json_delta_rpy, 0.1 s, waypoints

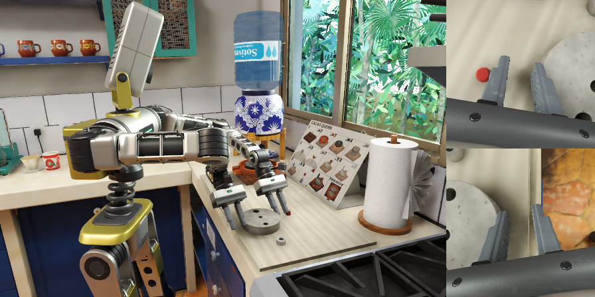R 394 -26 40, 37 -53 -77, -82 -57 0, 27. L 537 73 41, 36 -53 -77, -82 -57 0, 26. Base. Camera 465 -879 531, -12 96 -27, 99 12 -4

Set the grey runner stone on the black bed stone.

{"right": {"position": {"x": 8.6, "y": 4.8, "z": 13.6}, "rotation": {"roll": 1.0, "pitch": -1.8, "yaw": 0.7}, "grip": 0.28}, "left": {"position": {"x": -9.2, "y": -12.7, "z": 10.0}, "rotation": {"roll": -0.4, "pitch": 0.6, "yaw": -1.0}, "grip": 0.27}}
